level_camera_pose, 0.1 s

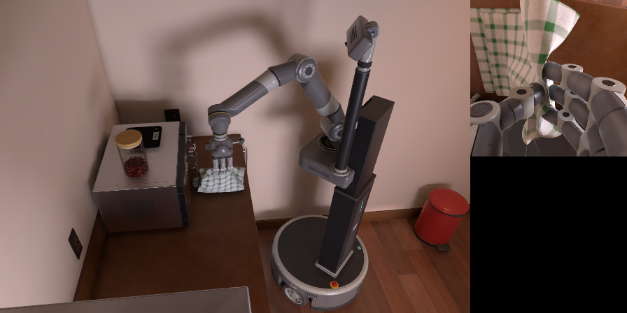R -73 1042 1172, 0 100 0, 19 0 -98, 1, tips 0 -17 175, 30 1 176, 0 8 179, -30 1 176. Camera 2166, -1 64 77, 100 1 0
R482761543500600500519500402001t500500500i500500500m500500500r500500500

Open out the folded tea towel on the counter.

R483755540500600500519500402000t500509496m500492497
